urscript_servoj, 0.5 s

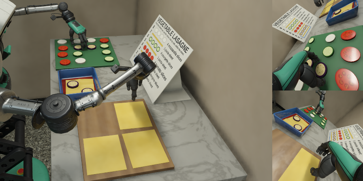R joints 104 37 -73 63 114 -85 -58, 624 -166 108, 0 0 -100, 9 100 0, 56, tips 15 11 124, 21 82 125, 4 82 125, -13 83 122, -28 84 109. L joints 104 91 -88 89 120 -69 -55, 490 464 36, 1 -1 -100, -66 75 -1, 63, tips 15 -8 125, 24 -86 126, 7 -86 126, -10 -41 66, -22 -39 60. Torso joints 158. Base. Camera 317 -1045 771, 28 77 -57, 95 -30 6
servoj([1.8085, 0.6498, -1.2740, 1.0936, 1.9810, -1.4896, -1.0049]) # right
rq_move(106) # right
set_thumb([0.015, 0.011, 0.124]) # right
set_index([0.021, 0.082, 0.125]) # right
set_middle([0.004, 0.082, 0.125]) # right
set_ring([-0.013, 0.083, 0.122]) # right
set_little([-0.028, 0.084, 0.109]) # right
servoj([1.8125, 1.5838, -1.5287, 1.5526, 2.0939, -1.2062, -0.9643]) # left
rq_move(87) # left
set_thumb([0.015, -0.008, 0.125]) # left
set_index([0.024, -0.086, 0.126]) # left
set_middle([0.007, -0.086, 0.126]) # left
set_ring([-0.010, -0.041, 0.066]) # left
set_little([-0.022, -0.039, 0.060]) # left
set_torso([0.158])
set_base([0.000, 0.000, 0.0000])

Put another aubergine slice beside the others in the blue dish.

servoj([1.8084, 0.6501, -1.2739, 1.0944, 1.9810, -1.4895, -1.0045]) # right
servoj([1.8032, 1.5705, -1.5328, 1.5407, 2.0991, -1.1983, -0.9781]) # left
rq_move(68) # left
set_thumb([0.015, -0.004, 0.125]) # left
set_index([0.024, -0.090, 0.126]) # left
set_middle([0.007, -0.089, 0.126]) # left
set_ring([-0.010, -0.041, 0.065]) # left
set_little([-0.021, -0.039, 0.059]) # left
